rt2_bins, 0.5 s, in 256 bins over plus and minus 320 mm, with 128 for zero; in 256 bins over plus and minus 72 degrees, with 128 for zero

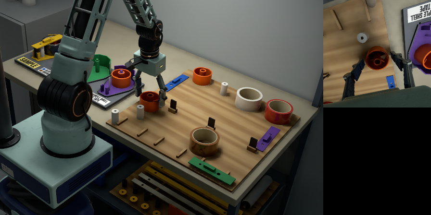R 466 55 50, 9 0 -100, -1 100 0, 93. Base. Camera -630 -768 954, 67 47 -57, 61 -79 7

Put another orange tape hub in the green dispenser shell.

0 128 128 128 128 127 128 191 128 128 128
